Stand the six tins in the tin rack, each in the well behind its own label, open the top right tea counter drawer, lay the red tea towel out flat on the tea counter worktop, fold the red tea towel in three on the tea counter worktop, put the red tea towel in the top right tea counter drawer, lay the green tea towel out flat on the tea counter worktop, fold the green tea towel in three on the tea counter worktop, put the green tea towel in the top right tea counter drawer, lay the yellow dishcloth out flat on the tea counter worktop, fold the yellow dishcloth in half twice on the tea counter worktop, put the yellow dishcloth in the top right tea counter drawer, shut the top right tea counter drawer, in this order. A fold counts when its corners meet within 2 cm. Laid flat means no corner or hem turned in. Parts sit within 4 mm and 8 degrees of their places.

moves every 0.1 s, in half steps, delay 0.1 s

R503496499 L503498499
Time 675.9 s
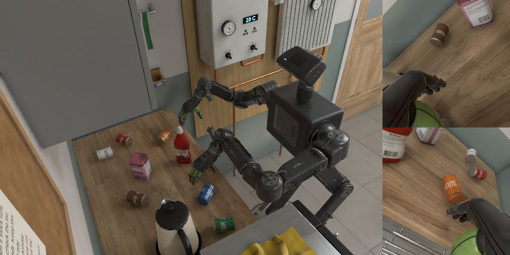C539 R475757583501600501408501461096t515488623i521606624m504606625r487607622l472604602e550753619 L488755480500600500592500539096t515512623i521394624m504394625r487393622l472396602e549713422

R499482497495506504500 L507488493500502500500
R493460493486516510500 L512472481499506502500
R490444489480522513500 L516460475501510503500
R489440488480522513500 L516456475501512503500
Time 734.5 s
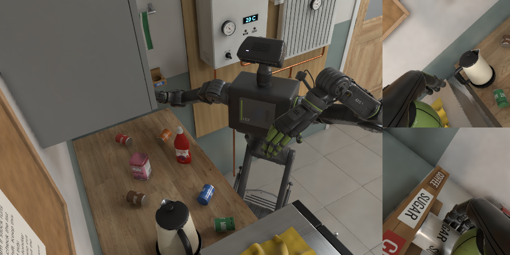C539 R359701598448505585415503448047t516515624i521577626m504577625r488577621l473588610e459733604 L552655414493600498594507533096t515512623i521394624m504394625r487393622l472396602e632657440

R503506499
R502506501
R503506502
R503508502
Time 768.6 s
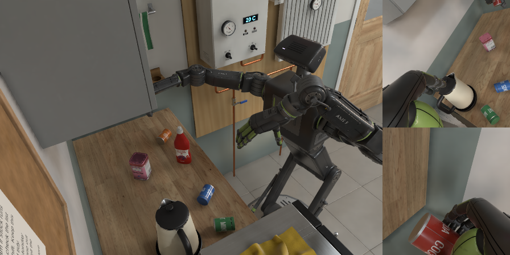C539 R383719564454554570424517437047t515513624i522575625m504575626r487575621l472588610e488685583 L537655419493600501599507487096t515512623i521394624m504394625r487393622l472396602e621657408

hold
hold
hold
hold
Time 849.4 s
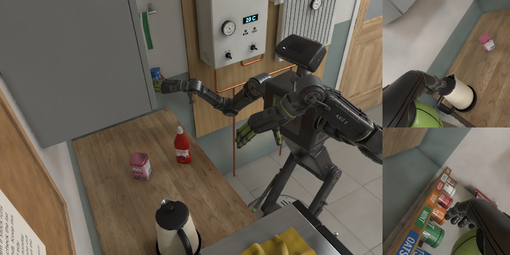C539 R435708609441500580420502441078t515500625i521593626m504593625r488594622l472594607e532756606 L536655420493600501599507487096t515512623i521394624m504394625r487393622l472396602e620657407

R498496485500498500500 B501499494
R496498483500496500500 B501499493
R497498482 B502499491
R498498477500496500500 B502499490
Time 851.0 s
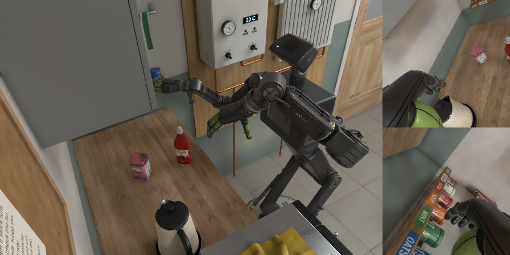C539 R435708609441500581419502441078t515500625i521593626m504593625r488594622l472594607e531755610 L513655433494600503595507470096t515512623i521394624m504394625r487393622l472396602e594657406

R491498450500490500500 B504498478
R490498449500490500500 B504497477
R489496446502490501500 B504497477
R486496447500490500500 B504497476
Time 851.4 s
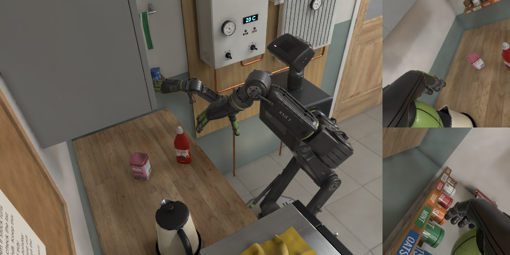C539 R435708609441500581419502441078t515500625i521593626m504593625r488594622l472594607e531755611 L505655439494600503593507464096t515512623i521394624m504394625r487393622l472396602e584657407

R487496445500490500500 B504497476
R487496445499490502500 B505497476
R487498445500490500500 B505498475
R486498444500490500500 B505498475
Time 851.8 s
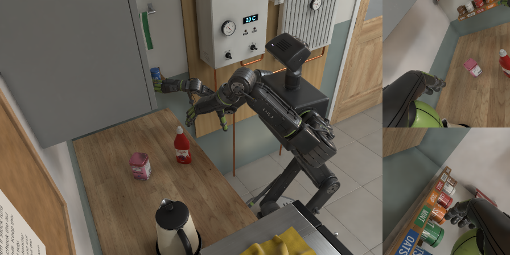C539 R435708610441500581419502441078t515500625i521593626m504593625r488594622l472594607e530755612 L497655447494600503590507457096t515512623i521394624m504394625r487393622l472396602e573656409

R488498443500490500500 B504497475
R488498443500488500500e482504468 B504497475
R488496443500488500500e482504468 B505497475
R488496443499490502500e482502472 B505497475
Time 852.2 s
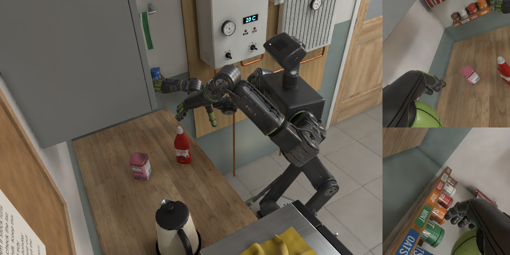C539 R435708610441500581420502441078t515500625i521593626m504593625r488594622l472594607e530756611 L489655455494600504586507450096t515512623i521394624m504394625r487393622l472396602e562656412

R486498444500490500500 B505497475
R486500444500490500500 B504497475
R487498445500490500500 B504497476
R489496446500490500500 B504498476
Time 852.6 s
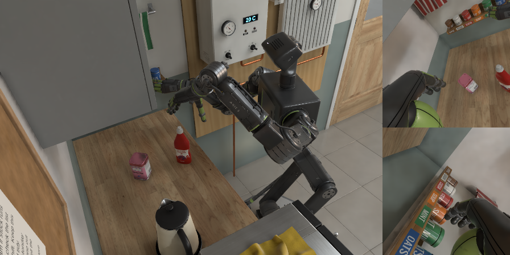C539 R435708610441500581419502441078t515500625i521593626m504593625r488594622l472594607e530756611 L481655464495600504583507444096t515512623i521394624m504394625r487393622l472396602e551657415

R490496449500490500500 B505498476
R488498448500490500500 B504497477
R488498448499490502500 B504497478
R489498453499492502500 B504498478
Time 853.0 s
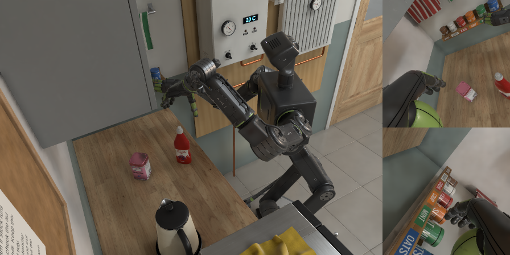C539 R435708610441500581419502441078t515500625i521593626m504593625r488594622l472594607e531756611 L475655472495600505578507438096t515512623i521394624m504394625r487393622l472396602e541657419

R489496453502492501500 B504498478
R489498453502492501500 B504498479
R491498454500492500500 B504498480
R490498459500492500500 B504498481
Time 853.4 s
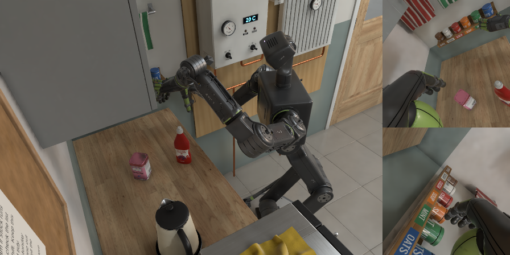C539 R436708610442500581419502442078t515500625i521593626m504593625r488594622l472594607e531755611 L470655480495600505574507433096t515512623i521394624m504394625r487393622l472396602e532656423

R489498460500492500500 B503498482
R493498462500492500500 B503498483
R494496464500492500500 B503498484
R493498465500494500500 B503498485
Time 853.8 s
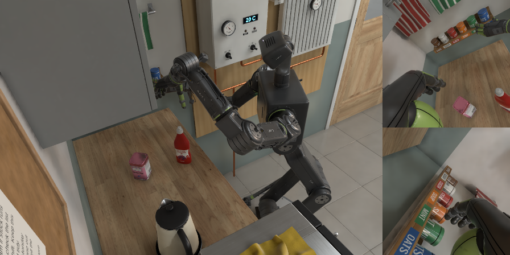C539 R436708610441500581419502441078t515500625i521593626m504593625r488594622l472594607e531755611 L466655487495600505571507430096t515512623i521394624m504394625r487393622l472396602e526656427

R493498470500494500500 B502498486
R494498472 B502498487
R494498475500496500500 B502499488
R497498479499496502500 B502499489
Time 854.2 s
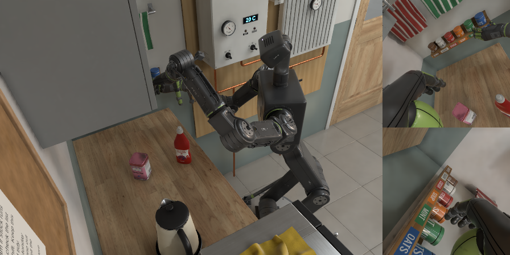C539 R436708611442500581419502442078t515500625i521593626m504593625r488594622l472594607e532755611 L464655493496600505568507427096t515512623i521394624m504394625r487393622l472396602e521656430

R497498479499496502500 B502499490
R497498482500496500500 B502499492
R498498485500496500500 B502499493
R499498490 B501499494
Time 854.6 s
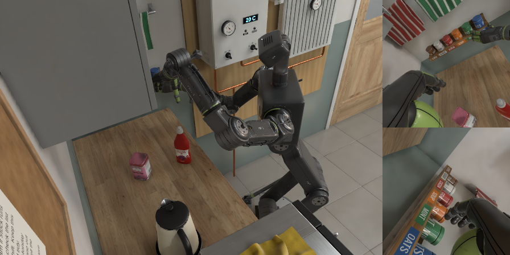C539 R436708610441500581419502441078t515500625i521593626m504593625r488594622l472594607e532755611 L462655496496600506566507425096t515512623i521394624m504394625r487393622l472396602e517656432

R500498493500498500500 B501500495
R501496494
B500500499
hold
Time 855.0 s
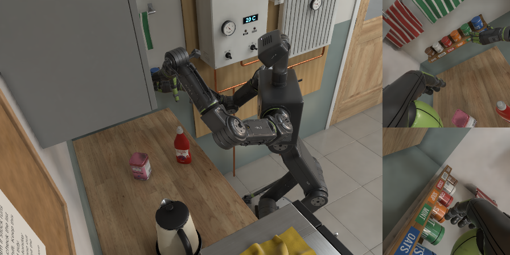C539 R436708610441500581419502441078t515500625i521593626m504593625r488594622l472594607e532755611 L461655498496600506565507425096t515512623i521394624m504394625r487393622l472396602e516656433

hold
hold
hold
R508534495491494492500t500501500i500499500m500499500r500499500l500499500
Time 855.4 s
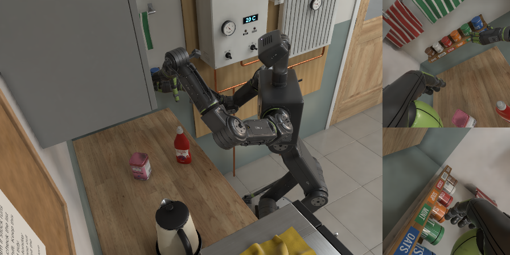C539 R436708611441500581419502441078t515500625i521593626m504593625r488594622l472594607e532755611 L461655498496600506565507425096t515512623i521394624m504394625r487393622l472396602e516657433

R512568489483486482500t500504500m500498500r500497500l500498501
R516580486479484477500t501514500i500494500m500496500
R516576489478486479500t500503500i500499500m500499500r500497500l500498501
R516574489476484478500t500511500i500493500m500495500
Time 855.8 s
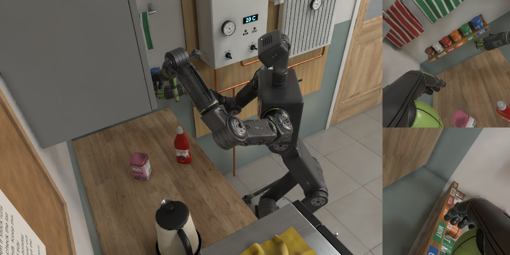C539 R438725607435520573426504433066t515509625i521589626m504590625r488591622l472592608e539759612 L461655498496600506565507425096t515512623i521394624m504394625r487393622l472396602e516657433

R516572489477484476500t500497500i500501500m500500501r500498500l501498501
R518566490479484477500t500496500i500499500m500499501
R518562490478484479500t500495500i500500499m500499500r499498500l500498500
R520554491478484479500i500498500l500499500
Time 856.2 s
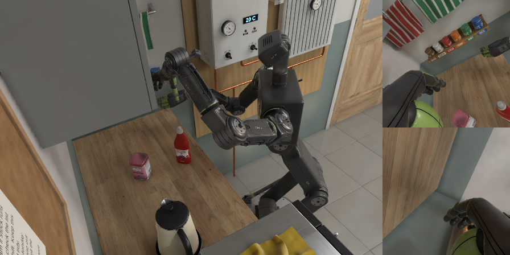C539 R441741604432542560435504424067t515507625i521588626m504588626r488589622l473590609e544761616 L461655498496600506565507425096t515512623i521394624m504394625r487393622l472396602e516657433

R520548491478486479500t500501500i500498500m500497500r500497500l500499500
R520542491479486477500t500507500i500496500m500498500
R520536494478486479500t500503500i500498500m500498500r500498500l500498500e508500510
R525528497471490489500t500507500i500496500m500497500e526510504
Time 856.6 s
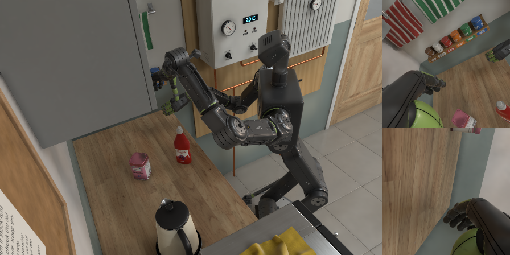C539 R445751602435561544444500417059t515511625i521584625m504585625r488586622l473588609e547761619 L461655498496600506565507425096t515512623i521394624m504394625r487393622l472396602e516657433

R536524499468496499500t500498500i500499500m499500500r500498500l500498500e545522500
R546520505466500505500t500505500i500496500m500498500e561526500
R555518511466500505500t500499500i500499500m500499500r500498500l500498500e572524502
R563514516466500505500t500504500i500498500m500498500e581520503
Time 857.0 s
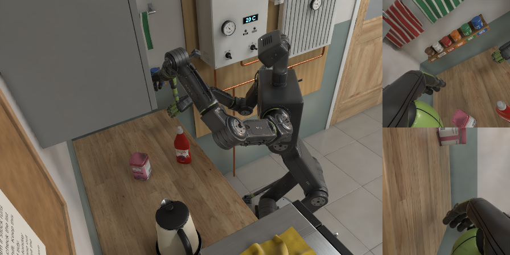C539 R454756601433570526446479419054t515513625i521581625m504583626r487584622l473586609e560766619 L461655498496600506565507425096t515512623i521394624m504394625r487393622l472396602e516657433

R569512517465500507500t500499500r500498500l500498500
R571512518465500507500i501500500m500498500
R573514519466500505500t500499500i500499500m500499500r500498500l500498500
R574514518466500505500t500505499i500497500m500499500r500498500l500499500
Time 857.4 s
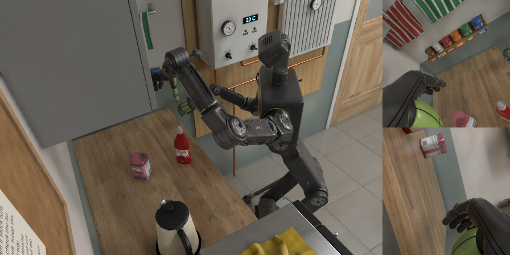C539 R470759604430571508447456427053t515513625i521580625m504582626r488582622l473583609e580768620 L461655498496600506565507425096t515512623i521394624m504394625r487393622l472396602e516657433

R570514516466502505500t500500499i500499500r500498500l500498500e591500486
R565516512466500505500t500508499i500496499m500496499r500498500l500499500e580498477
R559518508466500505500t500499500i500499500m500499500r500498500l500498500
R547522504466500505500t500504500i500497500m500499500
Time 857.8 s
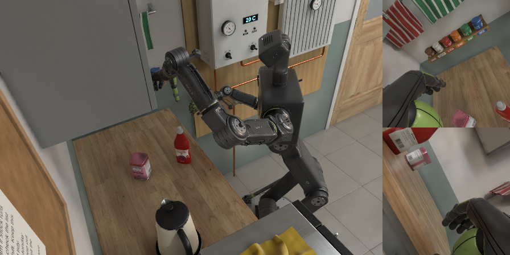C539 R484763606427568490449437441045t515518624i521577625m504579625r488580622l473581609e599768616 L461655498496600506565507425096t515512623i521394624m504394625r487393622l472396602e516656433

R536528499466500505500t500499500i500501500r500498500l500498500
R522536490468496506500t500504500i500498500m500498500
R511544483468492506500t500500501i500499500m500496500r500497500l500498500
R499558476468488506500t500505500i500497500m500498500e486514470
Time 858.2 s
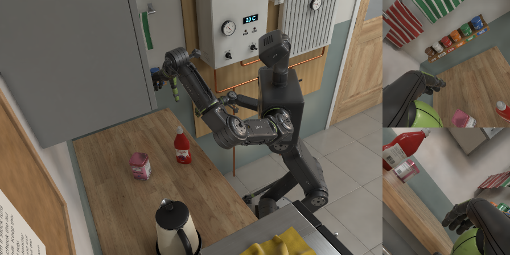C539 R489770604425560473453423457042t515519624i521576625m504578625r488577622l473579609e604769607 L461655498496600506565507425096t515512623i521394624m504394625r487393622l472396602e516657433

R487574471468486506500t499500500m500496500r500497500l500497500e473512483
R479588466469486504500t500506499i500497500m500498500e459512491
R476586464472488504500t500498500i500500501m500498500e449512494
R484554476483492504500t500498500i500501500e463508498
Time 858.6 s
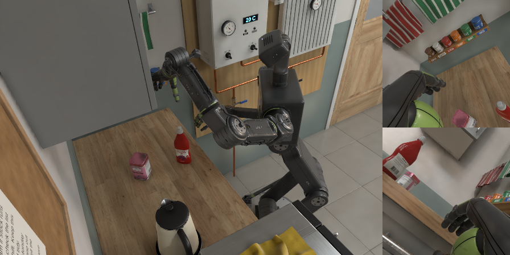C539 R485788596427549453460413472036t515523624i521573625m504575625r488575622l473577609e596772604 L461655498496600506565507425096t515512623i521394624m504394625r487393622l472396602e516656433

R495518492i500501500
hold
hold
hold
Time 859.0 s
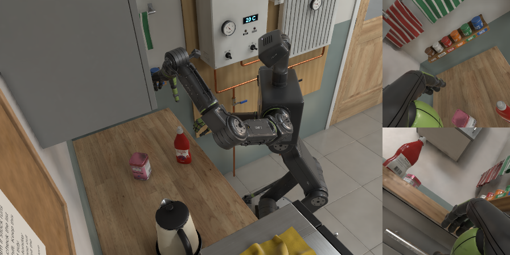C539 R484790595427547451461412473040t515520624i521574625m504574625r488575622l473576609e594772604 L461655498496600506565507425096t515512623i521394624m504394625r487393622l472396602e516656433

R502498501498500499500
R502500501
hold
R503498502
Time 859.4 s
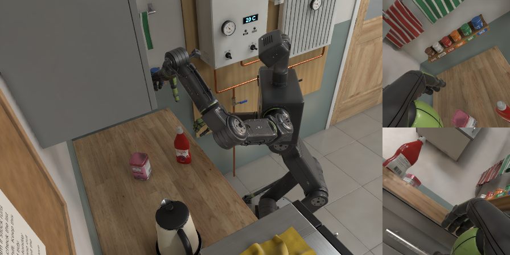C539 R484790595427547450461412474040t515520624i521574625m504574625r488575622l473576609e594772604 L461655498496600506565507425096t515512623i521394624m504394625r487393622l472396602e516656433

hold
hold
R487514494498502503500t500501500i500499500r500499500l500499500e484504499
R475530487496502507500t501506499i500496499m500498499r500498500l500498500e467506496
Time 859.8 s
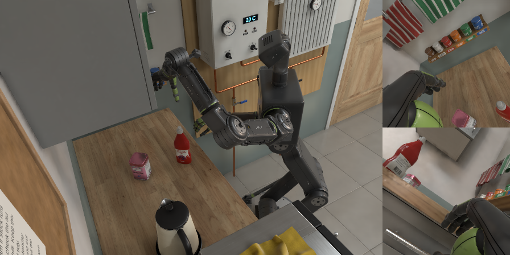C539 R483791595426546450462411475040t515520624i521574625m504574625r488574622l472576609e593772604 L461655498496600506565507425096t515512623i521394624m504394625r487393622l472396602e516657433

R468534483496502510500t500501500i500499500m500499500e456508487
R467530482496504510500t501509499i500496500m500497500r500498500l500498500e453508480
R465526481495504508500t500500501i500499500
R467522482496502507500t500507499i500496500r500498500l500498500
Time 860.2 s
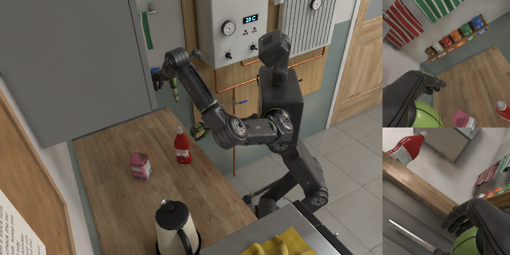C539 R475798591422539451467408479030t516526624i521570625m504571625r488572622l472574609e583774601 L461655498496600506565507425096t515512623i521394624m504394625r487393622l472396602e516657433

R464520478t499498500i500501500m500501500
R467516477i500500501m500499500
R479508485t500496501i500501500
hold
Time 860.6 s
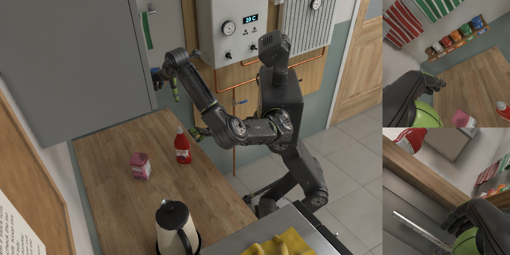C539 R469802587422537450469407480031t515525624i521570626m504570625r488571622l472573609e575774598 L461655498496600506565507425096t515512623i521394624m504394625r487393622l472396602e516657433

hold
hold
hold
Rt500502500
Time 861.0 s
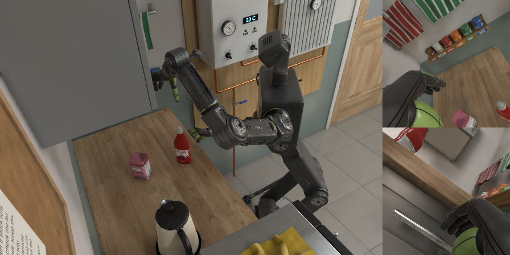C539 R469802587422538451468407479032t515524625i521570625m504570625r488571622l472573609e575774598 L461655498496600506565507425096t515512623i521394624m504394625r487393622l472396602e516657433

R498500499t500501500i500499500
R495502497
R493502493
R493502493500502500500t500501500r500499500l500499500
R492502495t499500500m500499500
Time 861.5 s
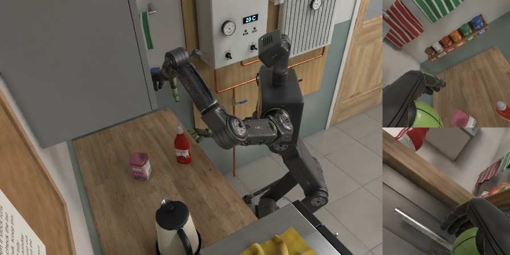C539 R467803586422538451468407479030t515525625i521569625m504570625r488570622l472573609e573774597 L461655498496600506565507425096t515512623i521394624m504394625r487393622l472396602e516657433

R493502496t499500500
R493502496497500501500
R493502496
R497502498
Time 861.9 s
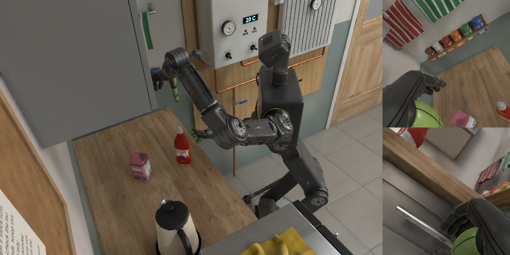C539 R465804584421537451468407481029t515525625i521569625m504569625r488570622l472572609e570774596 L461655498496600506565507425096t515512623i521394624m504394625r487393622l472396602e516657433

R500500500t501500500
hold
hold
Rt500505500i500496500m500496500r500495500l500495500
hold
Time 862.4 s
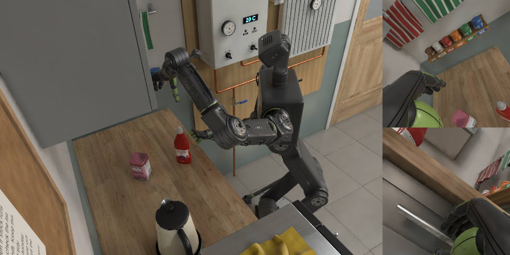C539 R465804584421537451468407481029t515525625i521569625m504569625r488569622l472571609e570774596 L461655498496600506565507425096t515512623i521394624m504394625r487393622l472396602e516657433

Rt500505500i500495500m500496500r500494500l500495500
Rt500505500i500495500m500496500r500494500l500495500
Rt500504500i500495500m500496500r500494500l500495500
Rt500505500i500495500m500496500r500494500l500495500
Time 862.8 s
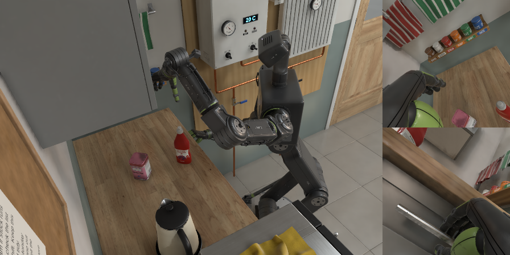C539 R465804584421537451468407481016t515532625i521562625m504563625r488561622l472564609e570774596 L461655498496600506565507425096t515512623i521394624m504394625r487393622l472396602e516657433

Rt500505500i500495500m500496500r500494500l500495500
Rt500505500i500495500m500496500r500494500l500495500
Rt500505500i500495500m500495500r500494500l501495500
Rt500505500i500495500m500495500l501495500
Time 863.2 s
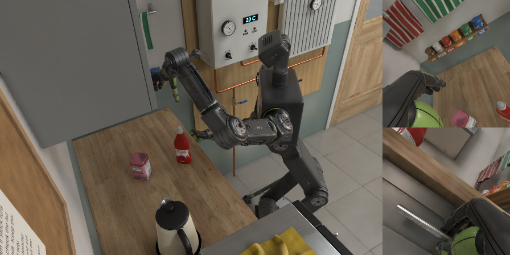C539 R465804584421537451468407481005t515538625i521556625m504558625r488554622l472558609e570774596 L461655498496600506565507425096t515512623i521394624m504394625r487393622l472396602e516657433

Rt499500500i500495500m500495500l501500500
Ri500499499m500495500
Rt501516495i499492497m500498499r500497499l500499500
Rt504533485i499484493m500495497r501495498l500498499
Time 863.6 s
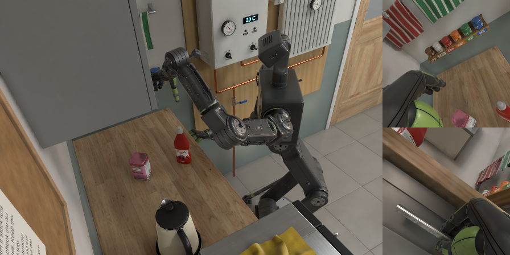C539 R465804584421537451468407481000t515538625i521554626m504552625r488551622l473557609e570774596 L461655498496600506565507425096t515512623i521394624m504394625r487393622l472396602e516657433

Rt507544473i498476488m500492494r501493497l501497499
R502496501500500500500t506543473i497476487l501496499
Ri496476487r501494497
Rt506539476i497476487m501495498r501494497
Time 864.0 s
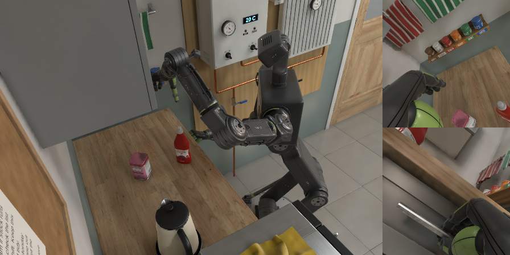C539 R464805584421538451468407480000t515544623i522552625m503549622r488549621l472557609e570774596 L461655498496600506565507425096t515512623i521394624m504394625r487393622l472396602e516657433

Rl502495498
R507492504t507541474m501495497r501495498l501496499
R511492505
R518492509
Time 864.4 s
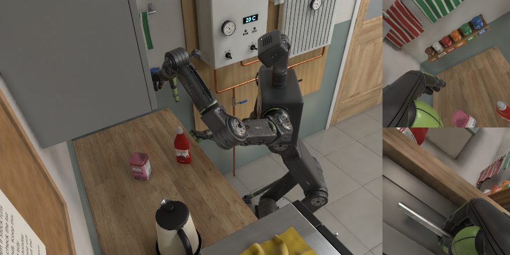C539 R465805584421538451468407480000t515544623i521552625m504548622r488549622l472557610e570774596 L461655498496600506565507425096t515512623i521394624m504394625r487393622l472396602e516657433

R525492513
R536492518
R546492524
R552492526
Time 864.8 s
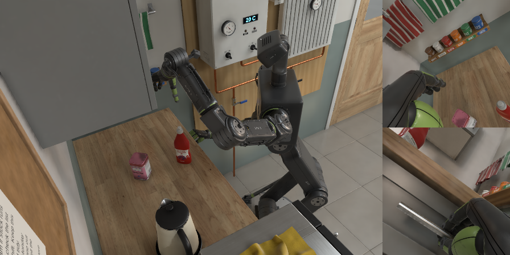C539 R470805587422538451468408480000t515544623i521552625m504548622r488549622l472557610e575774597 L461655498496600506565507425096t515512623i521394624m504394625r487393622l472396602e516656433

R556492528
R557494529
R561494531
R563494532
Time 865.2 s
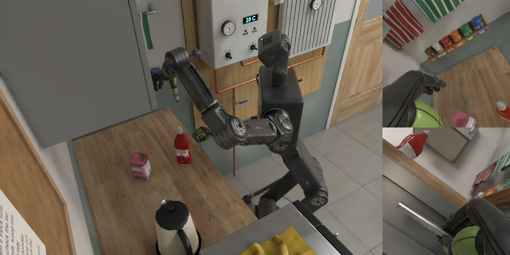C539 R481805592421538451468407480000t515544623i521552625m504548622r488549622l472557610e585774599 L461655498496600506565507425096t515512623i521394624m504394625r487393622l472396602e516657433

R564494533
R565494531
R564494530
R564494530
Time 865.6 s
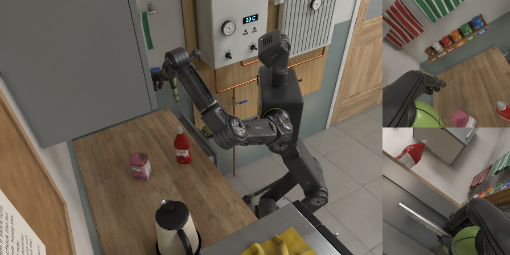C539 R494804599421538451468407480000t515544623i521552625m504548622r488549622l472557610e594773600 L461655498496600506565507425096t515512623i521394624m504394625r487393622l472396602e516657433

R564494530
R562494529
R559494527
R554494527
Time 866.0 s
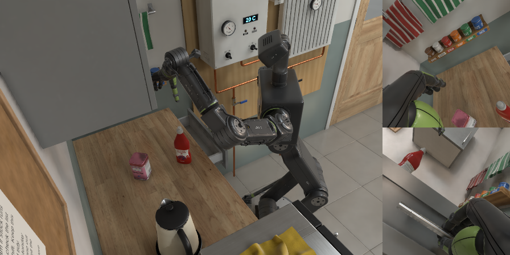C539 R506804605421538451468407480000t515544623i521552625m504548622r488548622l472557610e602771602 L461655498496600506565507425096t515512623i521394624m504394625r487393622l472396602e516657433

R549494524
R542494519
R535494515
R526494511
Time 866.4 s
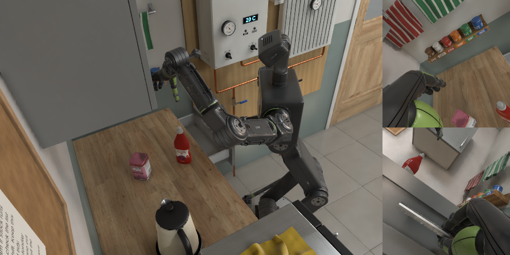C539 R515804609421537451468407480000t515544623i521552625m504548622r488548621l472557610e607769603 L461655498496600506565507425096t515512623i521394624m504394625r487393622l472396602e516657433

R516494505
hold
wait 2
R506494501
R510494504
